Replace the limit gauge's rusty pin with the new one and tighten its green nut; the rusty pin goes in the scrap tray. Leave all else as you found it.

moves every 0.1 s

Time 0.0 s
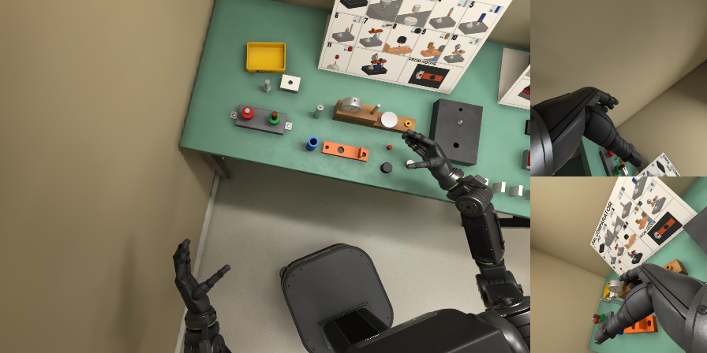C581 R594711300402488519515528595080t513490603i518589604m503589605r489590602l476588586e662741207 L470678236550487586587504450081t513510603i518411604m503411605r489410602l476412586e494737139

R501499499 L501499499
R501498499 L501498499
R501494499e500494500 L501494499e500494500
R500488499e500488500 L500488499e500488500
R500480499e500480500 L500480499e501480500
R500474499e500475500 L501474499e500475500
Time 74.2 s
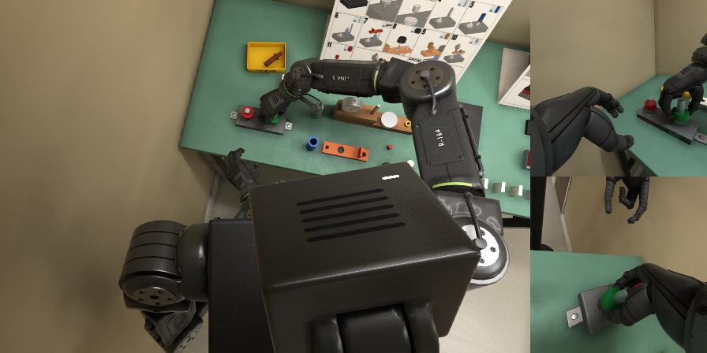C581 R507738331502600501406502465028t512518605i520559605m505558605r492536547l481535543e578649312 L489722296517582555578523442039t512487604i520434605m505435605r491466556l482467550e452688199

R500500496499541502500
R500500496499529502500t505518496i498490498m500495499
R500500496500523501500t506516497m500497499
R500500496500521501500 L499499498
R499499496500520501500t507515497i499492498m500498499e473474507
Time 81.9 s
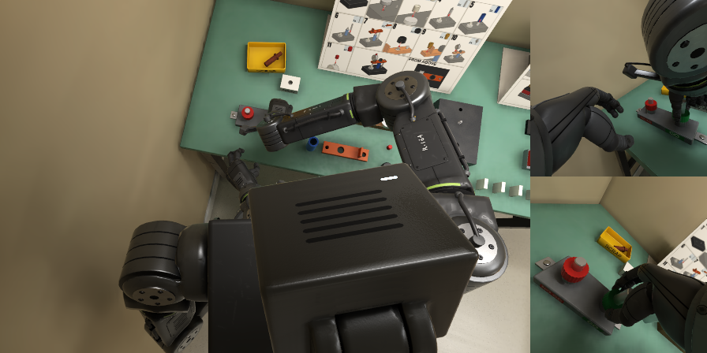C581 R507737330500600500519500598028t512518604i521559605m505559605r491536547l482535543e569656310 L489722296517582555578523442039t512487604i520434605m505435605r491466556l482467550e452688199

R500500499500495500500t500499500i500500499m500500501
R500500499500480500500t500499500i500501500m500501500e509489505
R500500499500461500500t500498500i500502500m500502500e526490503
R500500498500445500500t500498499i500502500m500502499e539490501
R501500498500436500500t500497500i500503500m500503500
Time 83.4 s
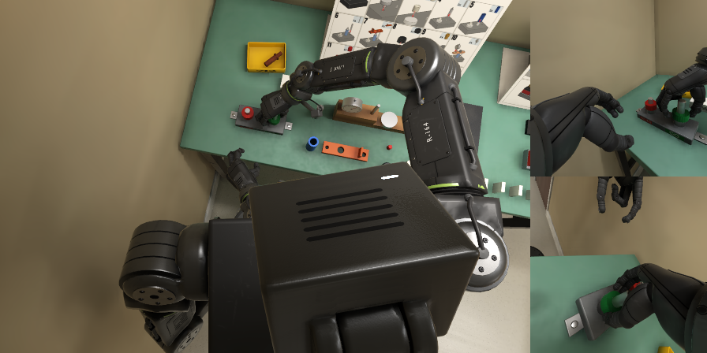C581 R506737330498600501410498457039t513512605i520564605m505564605r492534553l482533549e568638316 L489722296517582555578523442039t512487604i520434605m505435605r491466556l482467550e452688199

R505501501501431497500t500503499e466544485
R504501501501432498500t499504499e455544481
R504500500500447498500r500500501e459534482
R503500499499467498500t500500501 L500500499
hold
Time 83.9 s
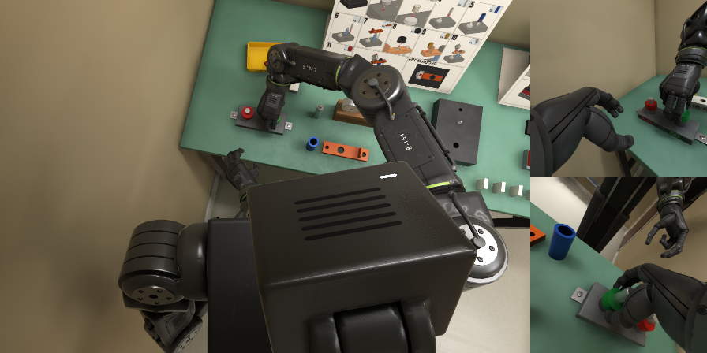C581 R507737330499600500468500405036t512516604i520564605m505564605r492534555l482533550e555652310 L489722296517582555578523442039t512487604i520434605m505435605r491466556l482467550e452688199

hold
hold
hold
R501499499501501500500t500502499m500499500
R501499499501503500500t500506499i500496500m500495500
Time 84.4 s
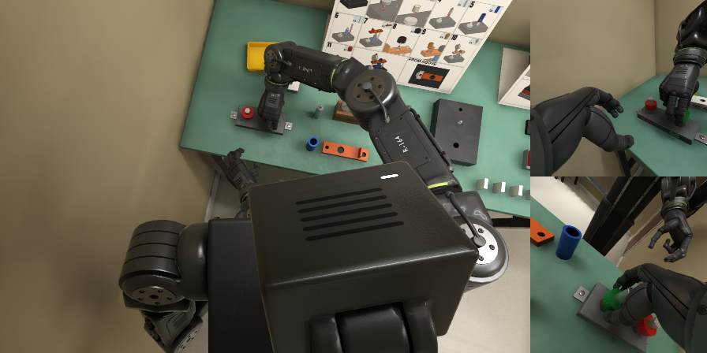C581 R508738330500600500473500404036t513515605i520564605m505564605r492534555l482533550e553653309 L489722296517582555578523442039t512487604i520434605m505435605r491466556l482467550e452688199

R501499499500509500500e513503502
R501499499500517500500t500504500i500496500m500496500
R501500499500532500500t500501500i499501500m501500500
R501500498500548500500t502518496i499493499m500492498r500500499l501500499
R501500498500559500500t505534487i498485496m500484494r500500497l501500498
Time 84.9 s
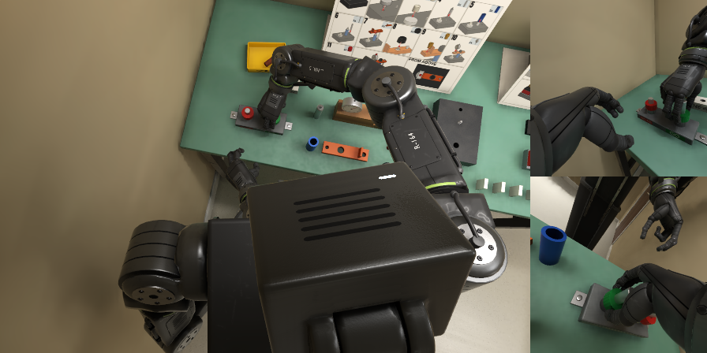C581 R508738330501600501447501415030t512518604i520561605m506562605r492534555l482533550e563653311 L489722296517582555578523442039t512487604i520434605m505435605r491466556l482467550e452688199

R500498498500565501500t506543478i498478493m499477490
R500498498500567502500t506540479m499478490l500500498
R499498498500566502500t506539480i497479493m498477490r500500498l500500498
R499498498500555502500t505535484i496482495m498479492r500500498
R499498498500542502500t504529488i497485496m499483494r500500498l501501498
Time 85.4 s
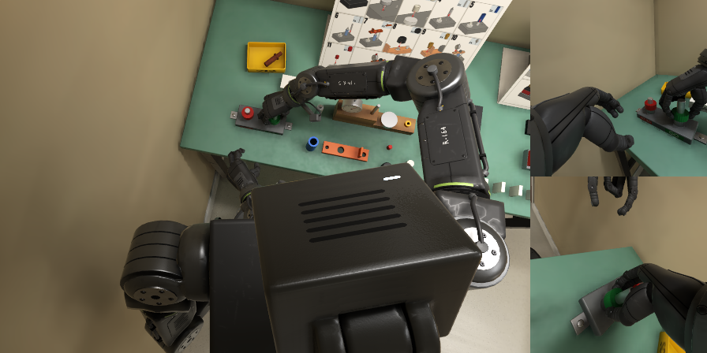C581 R508738330501600501401501485027t513520604i520559605m504560605r492534551l482533546e580644314 L490722296517582555578523442039t512487604i520434605m505435605r491466556l482467550e452688199

R499498499500532502500t502523492i498489497m501488496r500500498
R499498499500527501500t501517495i499492498m501491497r500500498l500500498
R499498499500525501500t501514497i499495499m500493498r500500498l500500498e478476505
R499498500500530500500t501510499i500498500m500495499r500501498e484486503
R499498500500542500500t502509499l500501499e492495501
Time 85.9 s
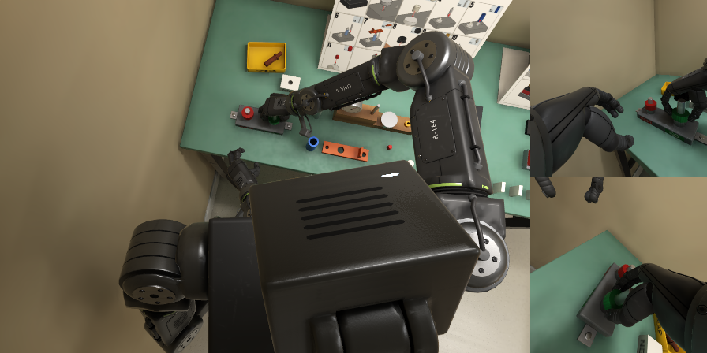C581 R507738330499600500403499525029t512517605i520559605m505560605r492534548l482534544e572633317 L489722296517582555578523442039t512487604i520434605m505435605r491466556l482467550e452688199

R500499500500554499500t502513498e503511498
R501500500500562498500t503518496i500498500r500501499e513529494
R501501499499565498500e521551487
R501501499499566498500t503517496i500497499e518565480
R502501499499567498500r499501499e501559480
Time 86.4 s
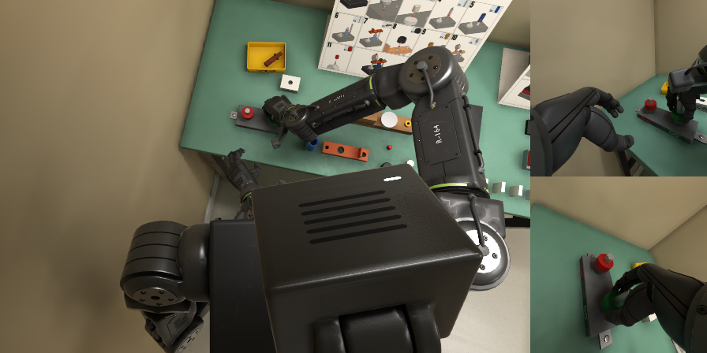C581 R507738330498600501450498587029t511516605i520557605m505559605r492535547l482535543e576645314 L490722296517582555578523442039t512487604i520434605m505435605r491466556l482467550e452688199

R502500499499568498500
R501500499499559499500t504520495i499495499m499494498e475535486
R500500498500540499500t503525493i498492498m499492497
Rt503526492i498491498m499490497
Rt503526492
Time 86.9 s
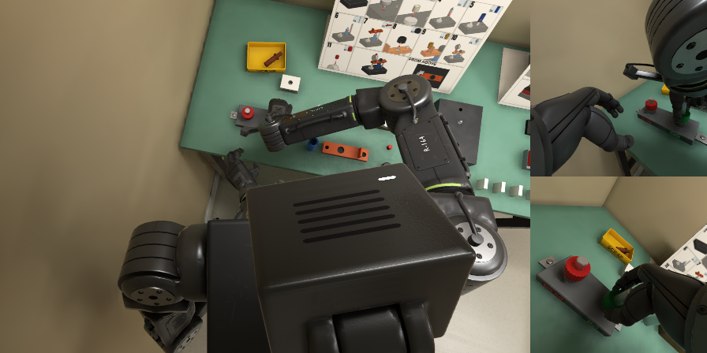C581 R507738330500600500517500599028t513518605i520558605m504559605r491536547l482535543e571658309 L489722296517582555578523442039t512487604i520434605m505435605r491466556l482467550e452688199

Rt503523493i499491498m500491497
Rt502518496i500493499m501493498
Rt502517496
R500500499500498500500t501510498i499496499m500496499
R500500499500496500500t500501500i499500500m499499500
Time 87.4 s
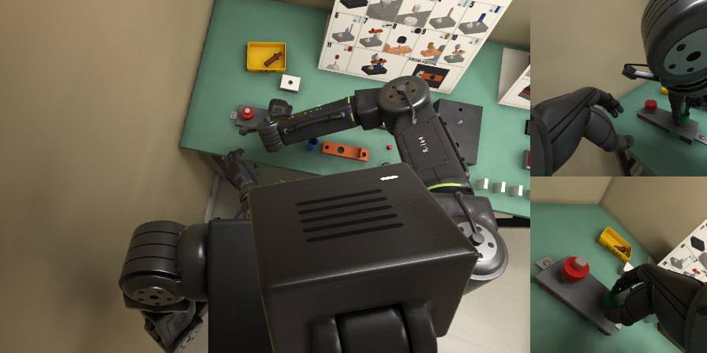C581 R507738330500600501519499598029t514518605i520559605m505560605r491536547l482535543e570659309 L489722296517582555578523442039t512487604i520434605m505435605r491466556l482467550e452688199

R500500499500485500500t500499500i499501500m499501500
R500500499499467500500t500499500i500501500m500502500
R501500499499449500500t500499500i500502500m500502500e533483505
R502499499499438500500t500498500i500503500m500503500
R502499498500432501500t499497500e531468509
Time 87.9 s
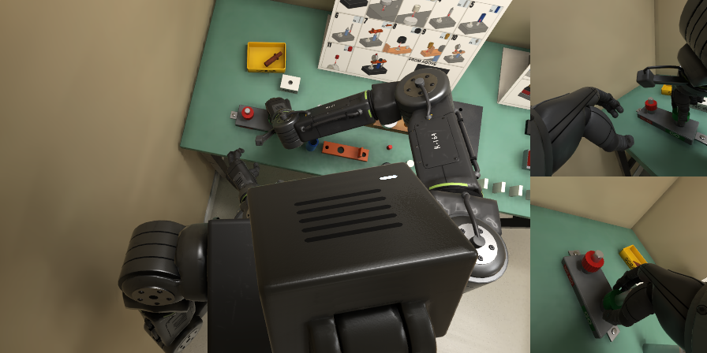C581 R507738330501600500466500594035t514515605i519562605m504563605r491536547l482535543e578654310 L489722296517582555578523442039t512487604i520434605m505435605r491466556l482467550e452688199

R502498498500431501500t499497499
R502498498500430501500r500500501l500500501
R501498498500430500500t499500500r500498502l500499503
R501498499500430501500t499501500i500501500m501500500r500499505
R501498499499430501500r500499503l501498503e462468510
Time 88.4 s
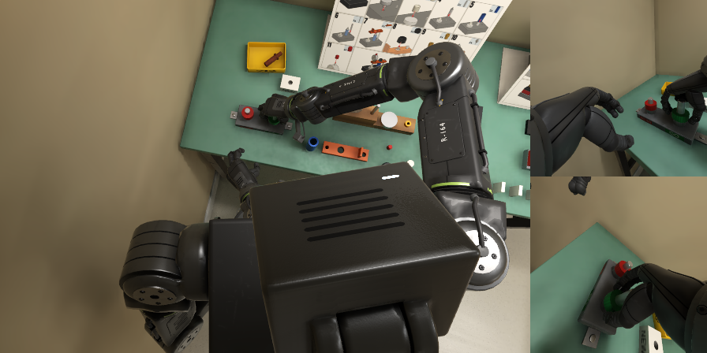C581 R507738330500600501404500528038t513513604i519564605m505564605r491534550l482534546e579640315 L489722296517582555578523442039t512487604i520434605m505435605r491466556l482467550e452688199

R502497500499430500500t500501500r500500505l501499503e461484506
R503497499499430499500t500501500e468504501
R504498499500430498500r500500504e475521496
R505500500500430497500t499503500r500500502l500500501e475535491
R505501501501430497500t499504500l500500501e468543486
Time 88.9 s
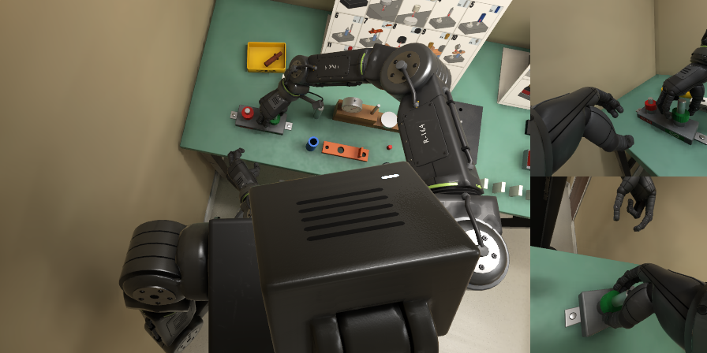C581 R507737330498600501422499438039t513512605i519564605m505564605r491534555l482533549e567641315 L489722296517582555578523442039t512487604i520434605m505435605r491466556l482467550e452688199

R505501501501431497500l500500501e458545482
R505500501500441497500t500503500e457538480
R504500499499461498500
R503500498499480498500t500499500
Rt500499500
